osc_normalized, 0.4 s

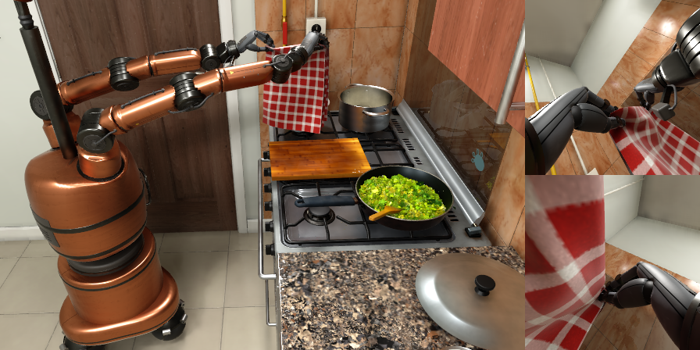R 722 -526 1271, 92 -4 -38, 38 -3 93, 0, tips 14 30 106, 18 43 106, 5 43 106, -10 39 102. L 604 -399 1268, 72 -58 -38, -30 23 -92, 0, tips 13 -31 106, 18 -43 106, 4 -43 105, -11 -40 102. Camera -450 -1411 1707, 58 60 -55, 70 -71 -3

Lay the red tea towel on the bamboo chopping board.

[-0.036, -0.048, -0.292, -0.005, 0.019, -0.019, 1.00, 0.000, 0.000, 0.000, 0.000, 0.000, 0.000, 0.000, 0.000, 0.000, 0.000, 0.000, 0.000, -0.047, -0.055, -0.288, 0.015, 0.026, -0.009, 1.00, 0.000, 0.000, 0.000, 0.000, 0.000, 0.000, 0.000, 0.000, 0.000, 0.000, 0.000, 0.000]
